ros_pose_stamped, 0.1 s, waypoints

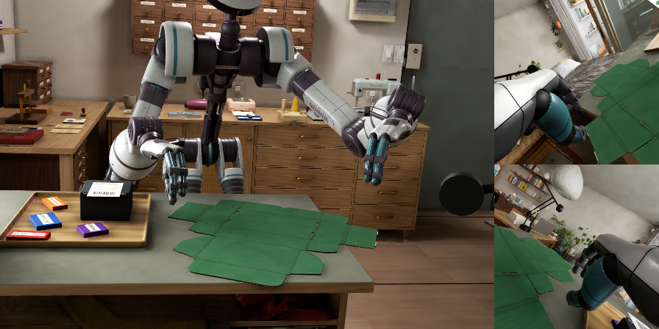R 834 -296 941, 57 8 -82, 81 12 58, 40, tips 22 28 153, 30 87 155, 6 88 154. L 960 178 1008, 24 -25 -94, -72 60 -34, 39, tips 22 -28 153, 30 -87 155, 6 -88 154. Base. Camera 2173 -510 1361, -93 27 -24, 27 96 6
right_pose: {position: {x: 0.8341, y: -0.2959, z: 0.9408}, orientation: {x: 0.624, y: 0.721, z: 0.227, w: 0.198}}
right_gripper: {position: 0.0398}
right_thumb: {thumb_x: 0.0216, thumb_y: 0.0275, thumb_z: 0.1532}
right_index: {index_x: 0.0297, index_y: 0.0871, index_z: 0.1546}
right_middle: {middle_x: 0.0060, middle_y: 0.0885, middle_z: 0.1543}
left_pose: {position: {x: 0.9596, y: 0.1779, z: 1.0079}, orientation: {x: -0.417, y: 0.892, z: -0.166, w: 0.057}}
left_gripper: {position: 0.0393}
left_thumb: {thumb_x: 0.0216, thumb_y: -0.0280, thumb_z: 0.1532}
left_index: {index_x: 0.0296, index_y: -0.0871, index_z: 0.1546}
left_middle: {middle_x: 0.0060, middle_y: -0.0883, middle_z: 0.1543}
base: {forward: 0.0000, left: 0.0000, turn_left: 0.000}

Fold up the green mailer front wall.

right_pose: {position: {x: 0.8342, y: -0.2960, z: 0.9407}, orientation: {x: 0.626, y: 0.720, z: 0.225, w: 0.198}}
right_gripper: {position: 0.0386}
right_thumb: {thumb_x: 0.0215, thumb_y: 0.0284, thumb_z: 0.1533}
right_index: {index_x: 0.0297, index_y: 0.0880, index_z: 0.1548}
right_middle: {middle_x: 0.0059, middle_y: 0.0878, middle_z: 0.1535}
left_pose: {position: {x: 1.0237, y: 0.1374, z: 0.9888}, orientation: {x: -0.356, y: 0.911, z: -0.198, w: 0.071}}
left_gripper: {position: 0.0404}
left_thumb: {thumb_x: 0.0216, thumb_y: -0.0270, thumb_z: 0.1534}
left_index: {index_x: 0.0297, index_y: -0.0880, index_z: 0.1548}
left_middle: {middle_x: 0.0060, middle_y: -0.0877, middle_z: 0.1535}
base: {forward: -0.0001, left: 0.0005, turn_left: 0.001}
